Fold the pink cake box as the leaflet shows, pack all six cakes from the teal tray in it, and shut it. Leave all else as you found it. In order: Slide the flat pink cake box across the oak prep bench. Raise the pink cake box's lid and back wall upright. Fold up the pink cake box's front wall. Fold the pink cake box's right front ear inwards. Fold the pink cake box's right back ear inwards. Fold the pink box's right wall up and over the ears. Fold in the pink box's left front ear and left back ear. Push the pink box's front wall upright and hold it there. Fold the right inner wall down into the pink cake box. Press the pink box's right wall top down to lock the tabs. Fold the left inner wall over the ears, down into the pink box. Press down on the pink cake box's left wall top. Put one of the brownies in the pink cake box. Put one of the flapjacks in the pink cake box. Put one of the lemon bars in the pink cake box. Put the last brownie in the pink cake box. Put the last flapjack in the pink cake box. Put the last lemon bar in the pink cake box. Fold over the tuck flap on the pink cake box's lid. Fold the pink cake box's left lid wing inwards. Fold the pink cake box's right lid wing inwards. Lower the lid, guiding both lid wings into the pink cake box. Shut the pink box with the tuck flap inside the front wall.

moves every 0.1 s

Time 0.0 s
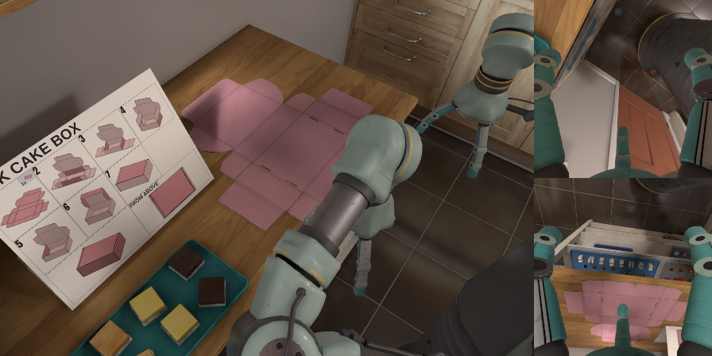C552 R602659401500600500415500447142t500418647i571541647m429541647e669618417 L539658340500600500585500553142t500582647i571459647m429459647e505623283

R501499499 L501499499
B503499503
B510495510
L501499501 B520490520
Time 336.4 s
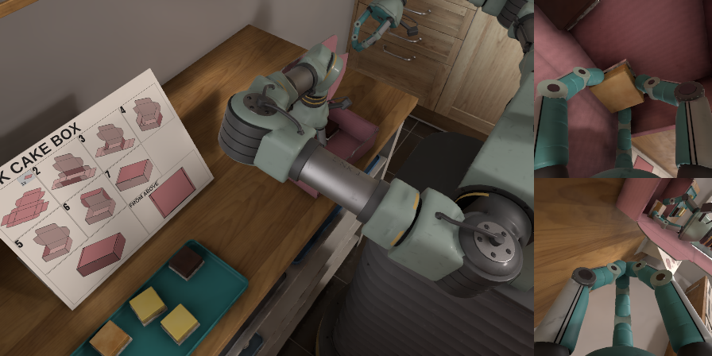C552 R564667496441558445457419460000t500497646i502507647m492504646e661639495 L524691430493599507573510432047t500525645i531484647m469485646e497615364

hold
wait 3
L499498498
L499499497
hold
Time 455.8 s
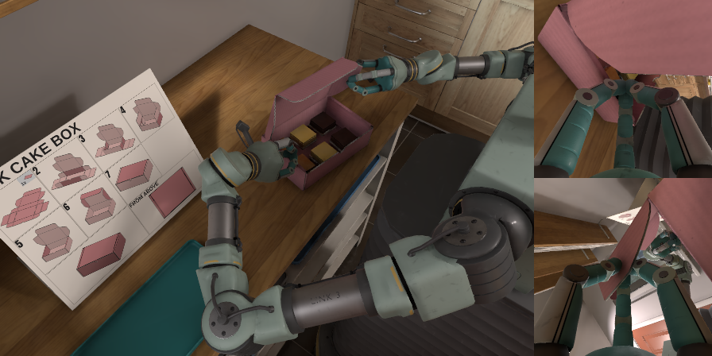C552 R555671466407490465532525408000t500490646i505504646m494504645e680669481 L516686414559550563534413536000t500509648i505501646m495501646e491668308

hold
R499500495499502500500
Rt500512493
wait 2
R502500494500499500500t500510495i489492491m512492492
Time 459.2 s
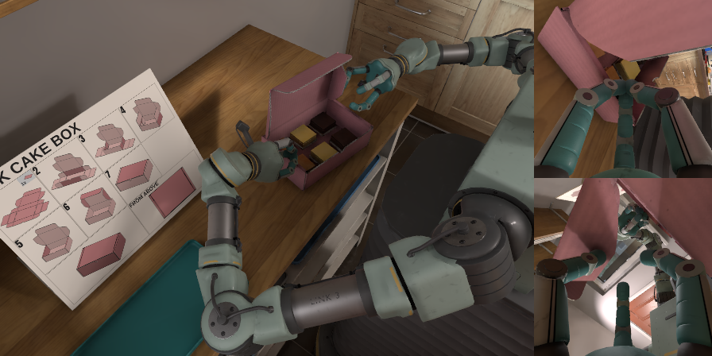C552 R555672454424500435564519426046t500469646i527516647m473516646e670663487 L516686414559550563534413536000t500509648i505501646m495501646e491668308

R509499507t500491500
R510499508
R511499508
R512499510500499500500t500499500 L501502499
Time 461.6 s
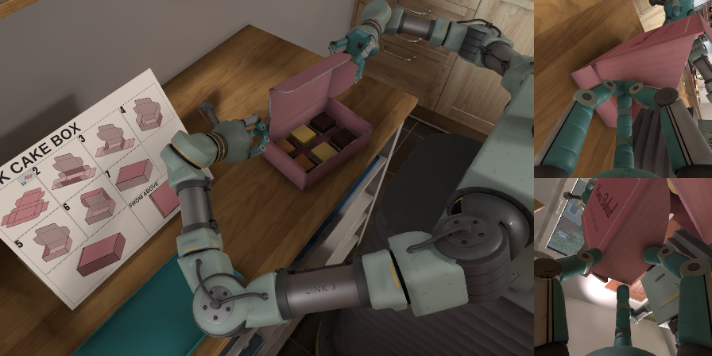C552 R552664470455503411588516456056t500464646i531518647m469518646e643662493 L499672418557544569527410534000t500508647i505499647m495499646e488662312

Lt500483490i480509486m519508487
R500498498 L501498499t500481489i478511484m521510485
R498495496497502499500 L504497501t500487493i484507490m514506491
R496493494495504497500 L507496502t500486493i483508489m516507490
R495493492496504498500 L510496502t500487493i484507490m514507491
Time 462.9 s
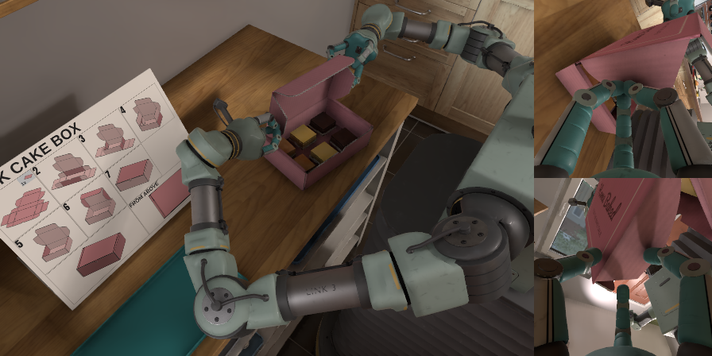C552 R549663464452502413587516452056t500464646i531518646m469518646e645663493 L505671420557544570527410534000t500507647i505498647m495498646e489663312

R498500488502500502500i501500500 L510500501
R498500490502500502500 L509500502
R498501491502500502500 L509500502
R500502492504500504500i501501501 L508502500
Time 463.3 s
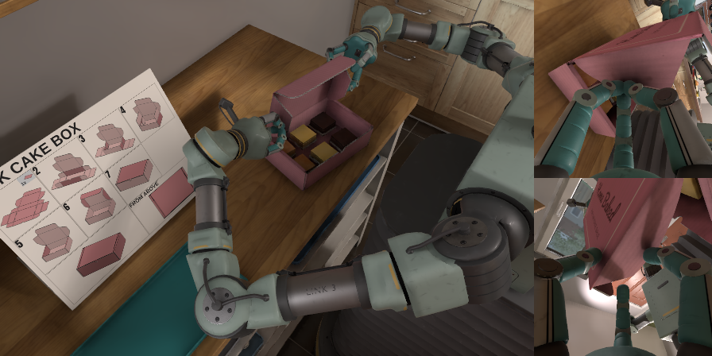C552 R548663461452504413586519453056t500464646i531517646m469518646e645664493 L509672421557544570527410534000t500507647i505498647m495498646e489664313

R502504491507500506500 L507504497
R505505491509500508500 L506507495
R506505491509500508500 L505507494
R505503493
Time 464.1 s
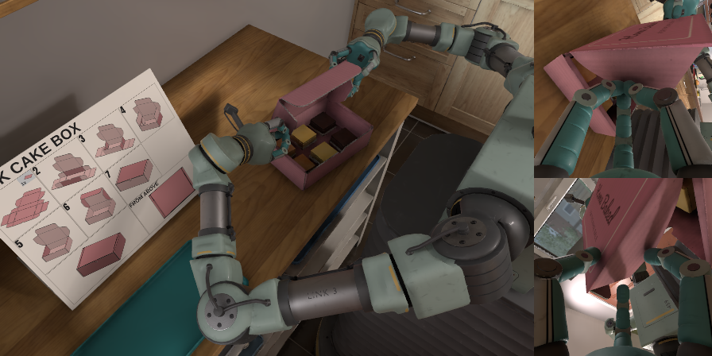C552 R550666458451508413584532456057t500463647i530519647m469518646e648664492 L511674419557544570527410534000t500507647i505498647m495498646e490666311

Rt500503500
R500499498
R501500497501500501500i502498501 L501500499
R503502494504500503500t500504500 L502502498
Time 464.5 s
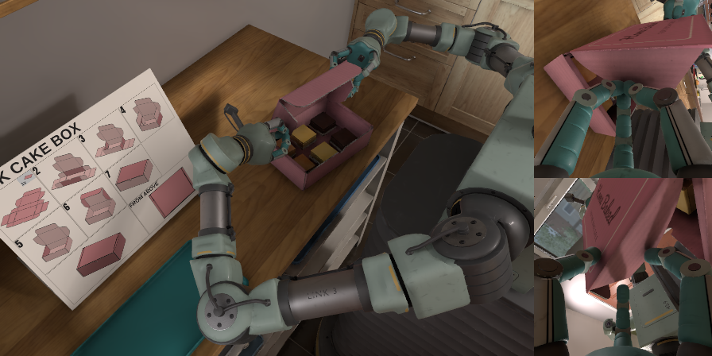C552 R550666458451509413583533456057t500463647i531519647m469518646e648664492 L511675419557544570527410534000t500507647i505498647m495498646e490666311

R504505492508500505500 L502504497
R505506491510500507500i502498500 L503506497
R505507490510500507500t500504499 L503506496
R505507490510500507500 L503506496
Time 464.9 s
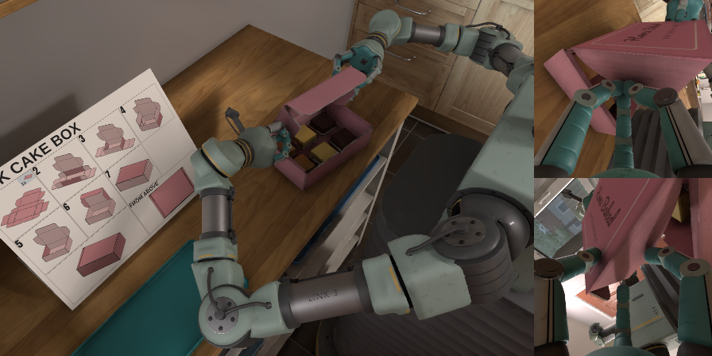C552 R552668456450514415580544459057t500464647i531519647m469518646e650664492 L511677418557544570527410534000t500507647i505498647m495498646e490667310

R505507491511500508500i502497500 L503506496
R506507491511500508500 L503507496
R506508492511500509500t500504499 L502507496
R506509492510500509500 L502508496
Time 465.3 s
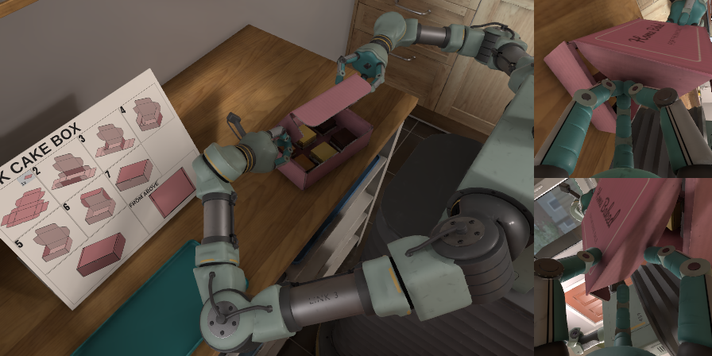C552 R553671454448519417575555465057t500464647i532518647m469518646e654663492 L512679417557544570527410534000t500507647i505498647m495498646e491668308

R505510492510500509500 L502507496
R505510492510500508500 L502508496
R505508493509500507500 L502506497
Ri501499500 L502504498
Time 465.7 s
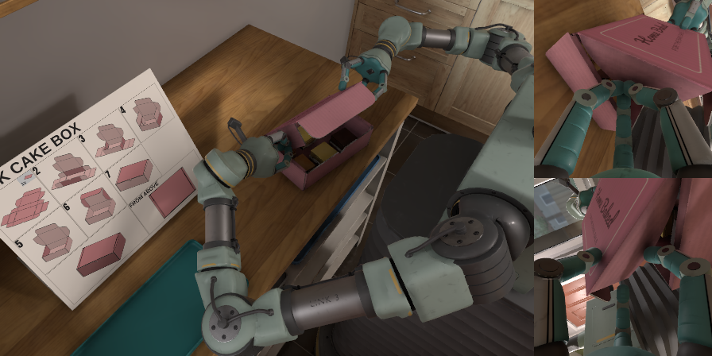C552 R555674452446522419570565471056t500464647i532517647m469518646e657664491 L512682416557544570527410534000t500507647i505498647m495498646e492669307

hold
Ri500499500
L501499499
hold
R500500499501500500500t500504499
R501501499504499500500 L500499498
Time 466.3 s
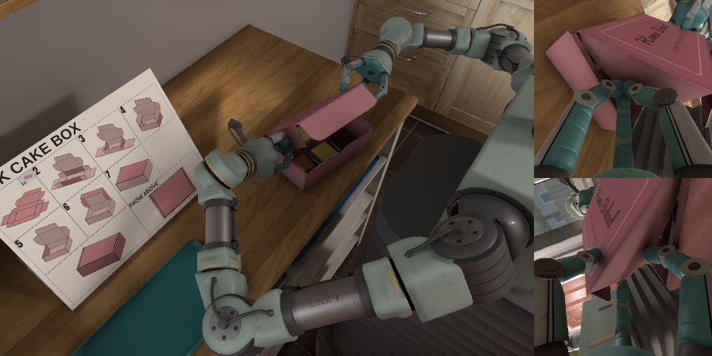C552 R555674452445523419569567472056t500464647i532518647m469518646e657664491 L513682416557544570527410534000t500507647i505498647m495498646e492670307

R501501500508498500500i499499500 L498499497
R501502501513496500500 L497498496
R501501502516495500500 L496497495
R500501503519495499500 L495496495
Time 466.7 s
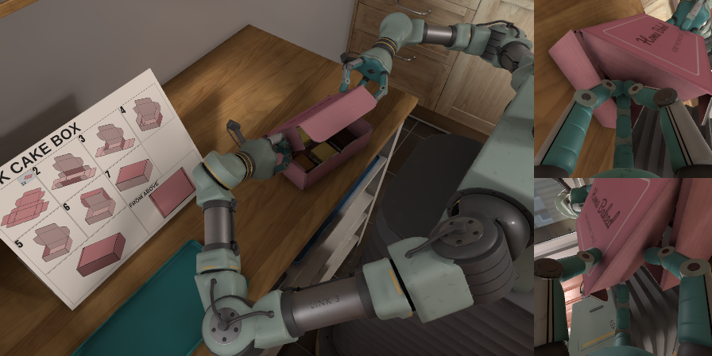C552 R555675452448532421570570482056t500464647i531518647m469518646e656661492 L512682415557544570527410534000t500507647i505498647m495498646e492669306

R500501504520494499500 L493495493
R500500504522494499500 L491491490
R500499503523493500500 L489488486
R500497503524493500500 L488484483
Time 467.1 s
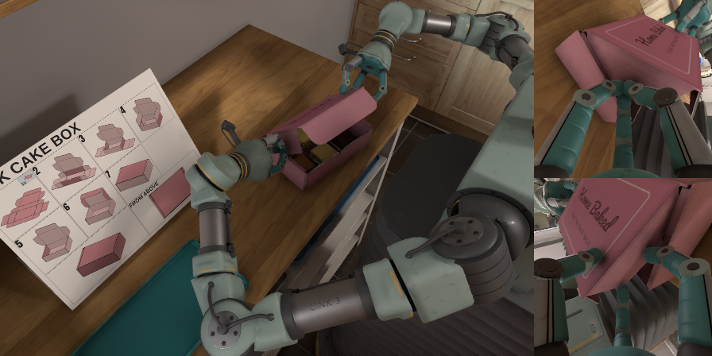C552 R555676454453549427570571503056t500464647i531517647m468519646e653656494 L509680413557544570527410534000t500507647i505498647m495498646e491668304

R499497503523494500500i500501500m501499500 L488482482
R499497502517496500500 L491485486
R500498501t500503499
hold
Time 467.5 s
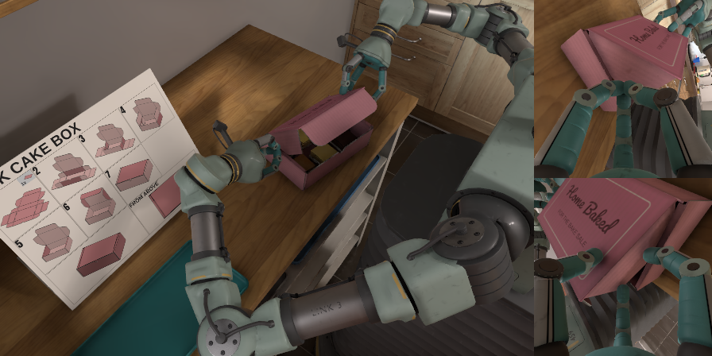C552 R555675455457563435569569521056t500465646i531518647m468519646e650652495 L506676408557544570527410534000t500507647i505498647m495498646e491665301

L500498499
hold
hold
R501497500507498500500t500502500 L502490495496494502500t500482489i476513481m523512482
R500496502515496500500 L503480492493488504500t500510500i503497498m496497499
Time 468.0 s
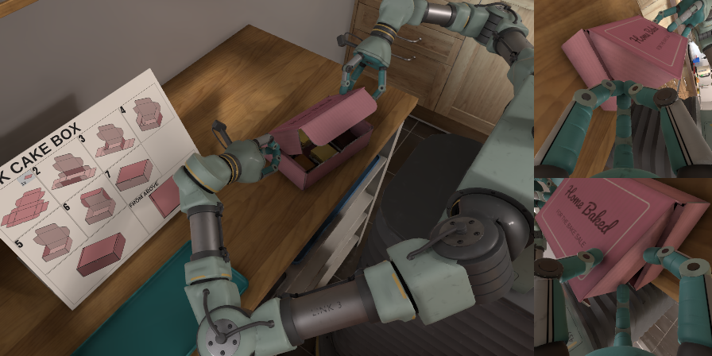C552 R555675455457564436569569522055t500465646i531518647m469518646e650651496 L505675408557544570527410534000t500507647i505498647m495498646e491664300

R500495503520494500500t500501500 L505474490490484506500t500538502i537478502m470481503
R500494503522494500500 L507473490489482507500t500551500i544473501m457473502
R500494503522494500500 L508474491489482507500t500542500
R500494502521494500500 L507474492489482507500t500524497i525485497m472484497
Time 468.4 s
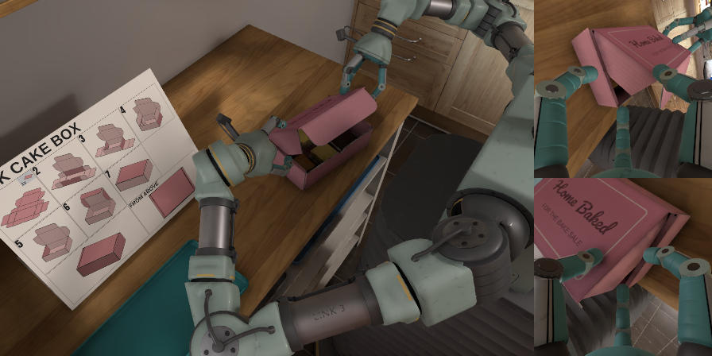C552 R555674457460577451567561543055t500465646i531518647m469518646e646646497 L506668405539556573525417550082t500553648i542476649m460477649e489655295

R500495502519494499500t500501500 L508475493489481505500
R500496501517495499500 L509475495489481504500
R500497501512497500500 L512476497490480503500t500501500
R501498500507498500500 L515477499490480502500
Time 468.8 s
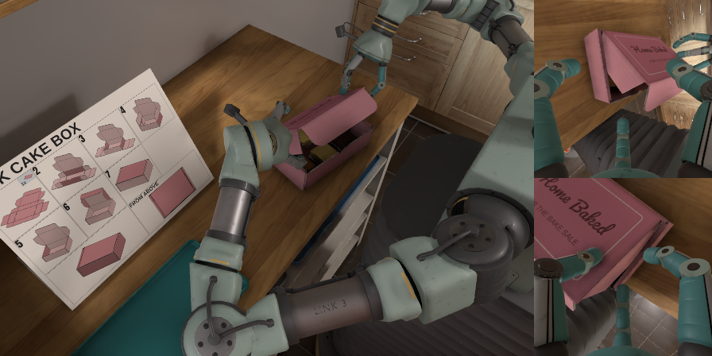C552 R555673458463586464564552557056t500464646i531518647m469518646e642641497 L509660403521567571517426564108t500562646i553469647m446469646e487646296

L519478503490480501500
L522479507490480501500
L525482510490480501500
L526484512490479501500
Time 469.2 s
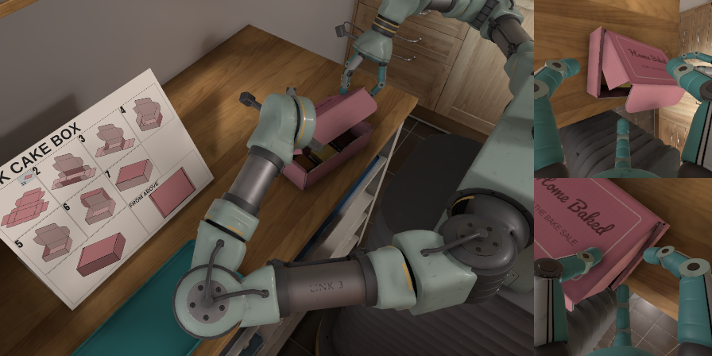C552 R555673458463586466564550559056t500464647i531518647m469518646e642641497 L514654405505575566503434575108t500562647i554469647m446469646e484637307

L527487514490479501500
L526489515490479501500
L524492515490479500500
L523495515491479499500
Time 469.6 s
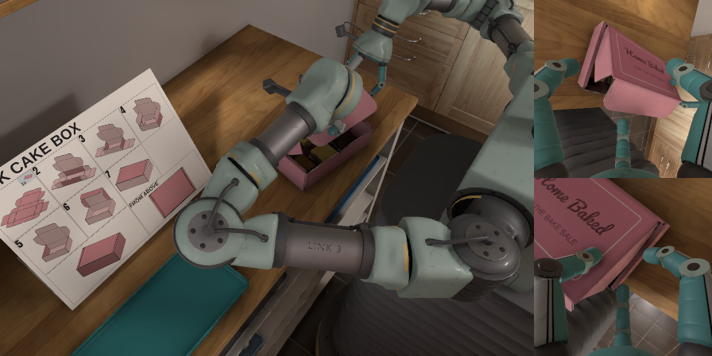C552 R555673458463586466563550559056t500463647i531518647m469518646e642641497 L522651410490582557485442580108t500562647i554469647m446469646e484624326

L524498516491480498500
Rt500503500 L526500517491480497500
L527502518492480496500
L528502519492479496500
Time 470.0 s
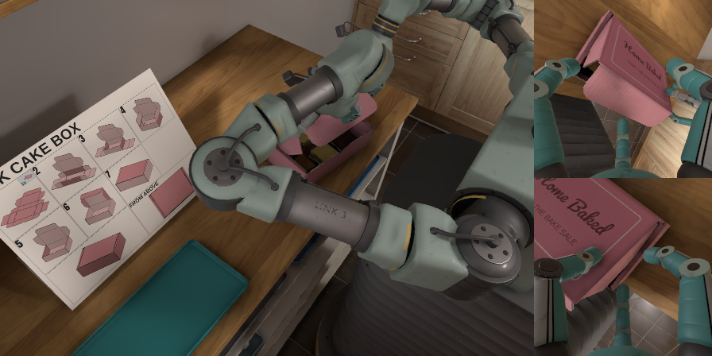C552 R555673458463586466564550559056t500463647i531518647m469518646e642641497 L529652415482587545465451580108t500562647i554469647m446469646e489615344

L526503519492479496500
L525504518492480497500
Rt500504499 L522506516493483497500
L519508513495486498500
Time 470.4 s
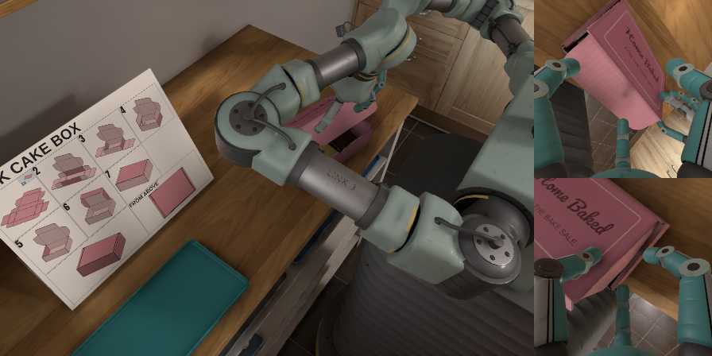C552 R555673458463586466563550559056t500463647i531518647m469518646e642641497 L536653421477591534447459574108t500562647i554469647m446469646e496611360

L515510511
L512511508
L508509505
hold
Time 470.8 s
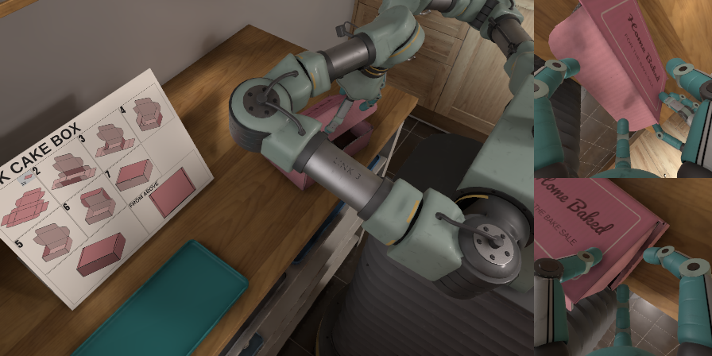C552 R555673459463586466563550559056t500464647i531518647m469518646e641641497 L541656425475593528440462570108t500562647i554469647m446469646e500611367

Rt500503499
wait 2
Rt500503499 L501499498
hold
L500502499
L498507500
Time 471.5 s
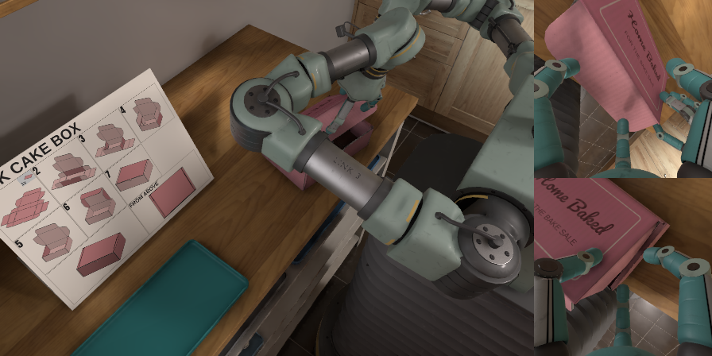C552 R555673458463586466563550559055t500465646i531518647m469518646e641641497 L542658425475593529440462570108t500562647i554469647m446469646e500612368

R501499497 L497511500
L498513500
R502500496 L500512499
R502501496 L501513498
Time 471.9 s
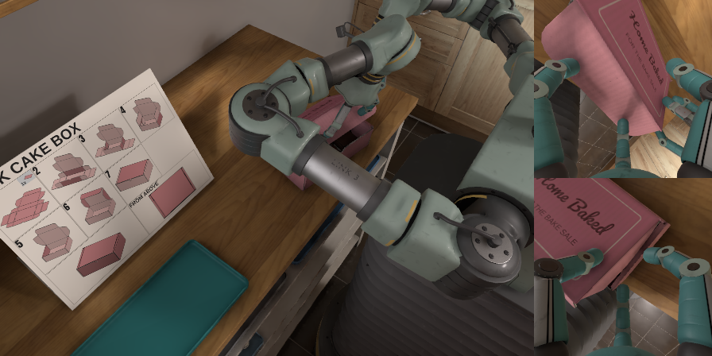C552 R555673458463586466563550559055t500466646i531518647m469518646e642641497 L541662426475593528440462570109t500562647i554469646m446469646e500615368

R502502496t500501500 L502513497
R502502496 L501512498
R502502496t500499500 L500511498
R502502497t500499501 L500511499
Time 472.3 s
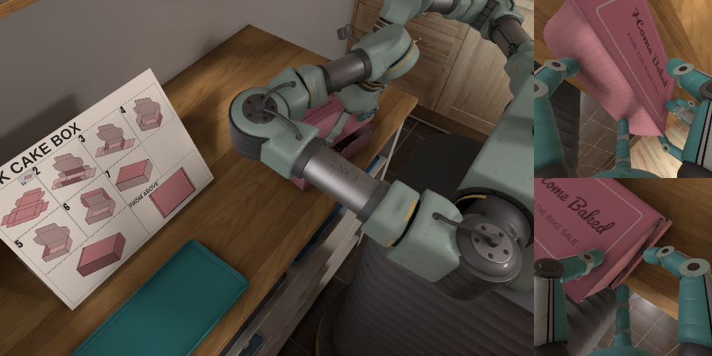C552 R556674457463586466563550559054t500466646i531518647m469518646e642642497 L541665425475593528440462570109t500562647i554469646m446469646e499617368

R502502497 L500511499
R501501497t500499501 L500511499
R501501496t500499500 L500510500
R502502496 L499511500i499500501
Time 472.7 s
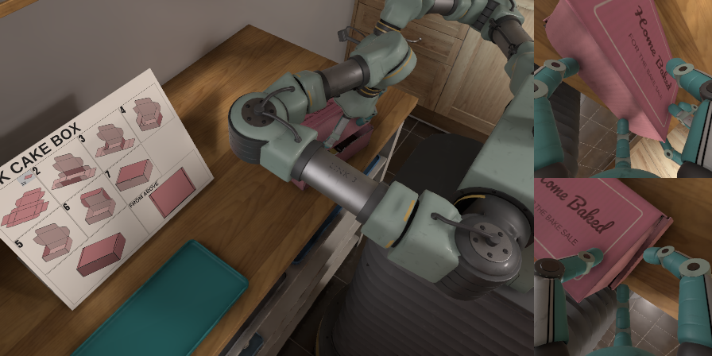C552 R556675457463587466563550559055t500465647i531518647m469518646e642642497 L541669425475593528440462570109t500562647i554469646m446469646e499620369

R502503495t500499500 L499512501i499501501m500500501
R502503495t500499500 L498513501i498501501
R502502496 L498512501
R502502497t500499500 L497510501i498502500m501501500
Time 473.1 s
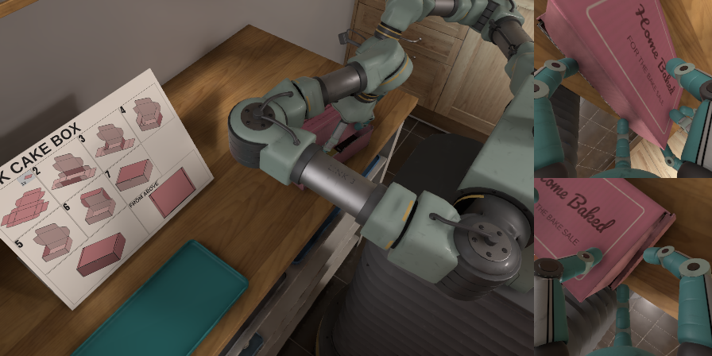C552 R557677456463586466563550559056t500464647i531518647m469518646e643643497 L541673426475593528440462570110t500562647i554468647m445468647e499623369

R503502497 L497509501
R503502497 L497508501
R502502497 L498507501i499503500
R501501497 Lm501501500
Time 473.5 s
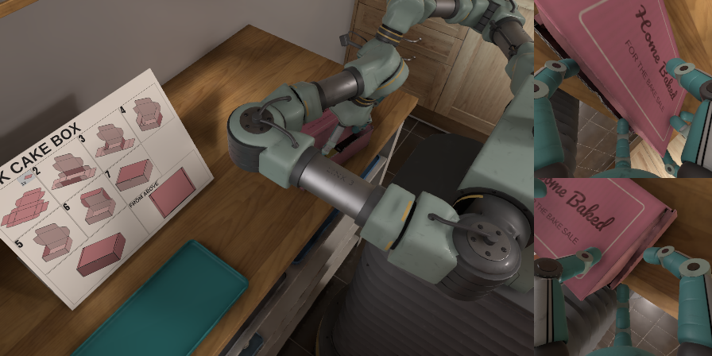C552 R557677455463586466563550559056t500463647i531518647m469518646e644643497 L540676426475593528440463570109t500562647i553468647m446469647e498625369

Rt500501500
L499500500m501501500
hold
Rt500501500 L500499499500500500500
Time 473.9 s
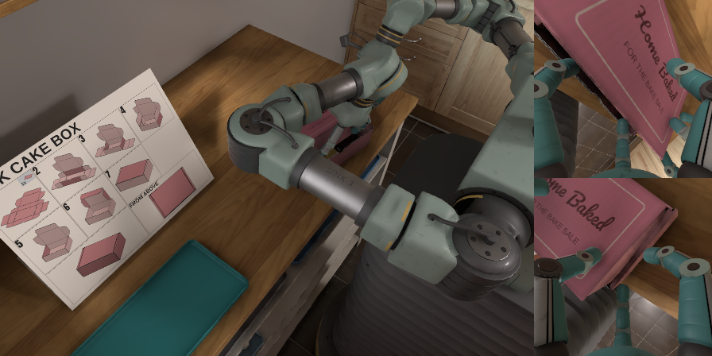C552 R558678455463586466563550559056t500463647i531518647m469518646e644643497 L540677427475593528440463570109t500562647i554468646m446469647e498626369

L500499499
hold
R501501498t500501500 L500501499
R501503497 L500503499i499503501
R501504497t500502500 L500505499
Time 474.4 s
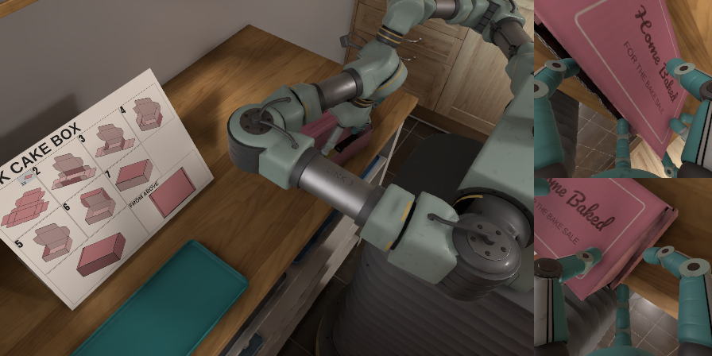C552 R558678455463586466563550559056t500463647i531518647m469518646e644643497 L540677427475593528439463570109t500562647i554469646m446469646e498626369

R502505497 L500505499
R502505496 L500505499
R502505496 L500503498i499503500
R502505496 L501502498
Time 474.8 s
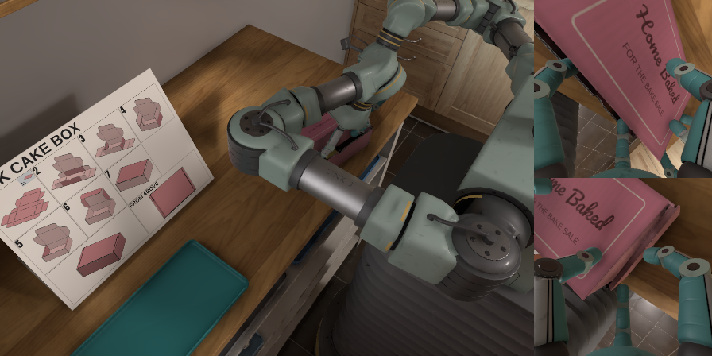C552 R558680454463586466563551559056t500463647i531518647m469518646e644644497 L540679427475593528439463570109t500562647i554469647m446468646e498627369

R502505495 L502501497
R502505495 L503499496
R502505496t500503499 L504497494m501502501
R502505496 L505495493
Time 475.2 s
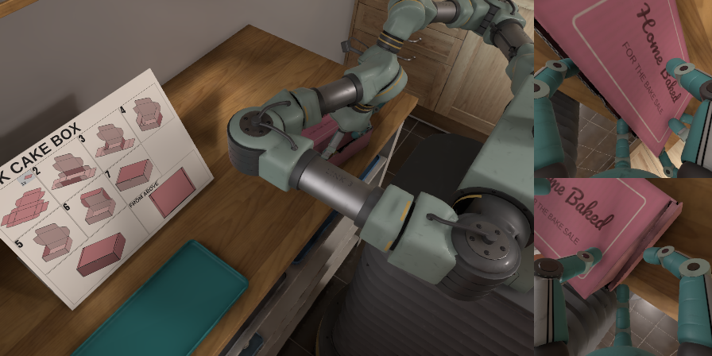C552 R558681454463586466563551559056t500464647i531518647m469518646e645645497 L541680426475593528439463570108t500562647i553469647m447468647e498627369

R503506496 L506494492
R503506496 L505489492i500503500
R503507496 L504484492m500501500
R503507496t500503500 L502480492i500499500m499500499
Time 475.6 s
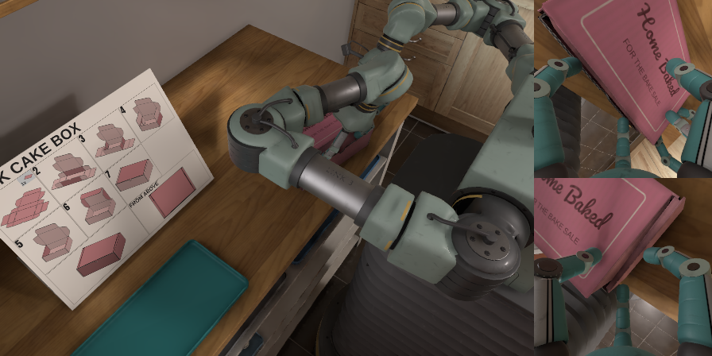C552 R559683453463586466563551558056t500464646i531518647m469518646e645646497 L542678424475593528440463570107t500562647i553471647m447470647e498625369

R503507496 L501479492i500498500m499499499
R503507496 L501478493
R502507496 L500479493
R502505497 L500485494i501499500
